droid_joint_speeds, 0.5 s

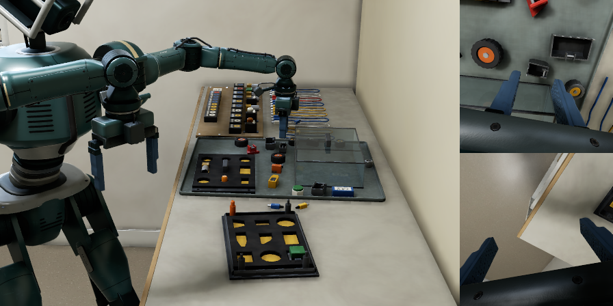R joints 111 22 -92 87 -71 97 -114, 465 -64 269, 0 0 -100, 0 100 0, 110. L joints 94 114 -101 70 90 -83 -7, 140 741 74, 0 0 -100, -60 80 0, 43. Torso joints 357. Base. Camera 1443 -708 772, -68 63 -37, 68 73 0

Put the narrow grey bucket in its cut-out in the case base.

[0.00, 0.00, 0.00, 0.00, 0.00, 0.00, 0.00, 0.00, 0.02, -0.03, -0.13, -0.06, 0.05, 0.11, -0.03, 0.61, 0.000, 0.000, 0.000, 0.000]
